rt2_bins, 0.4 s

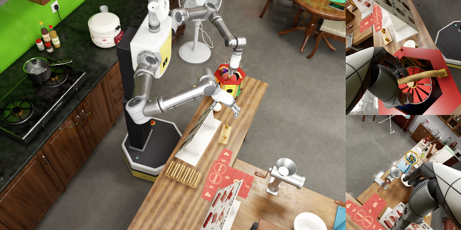R 559 -399 643, 0 0 -100, 100 0 0, 104, tips 9 -10 133, 25 112 135, 6 113 135, -11 113 131. L 515 316 220, -3 29 -96, -7 96 29, 37, tips 14 -24 134, 26 -77 135, 6 -77 135, -11 -44 71. Base. Camera 603 -1410 1898, -17 57 -80, 95 30 1

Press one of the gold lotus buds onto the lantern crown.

0 128 128 128 128 128 128 0 128 128 128 128 128 128 128 128 128 128 128 128 132 113 176 126 127 126 165 128 128 128 128 128 128 128 128 128 128 128 128 128 128 128
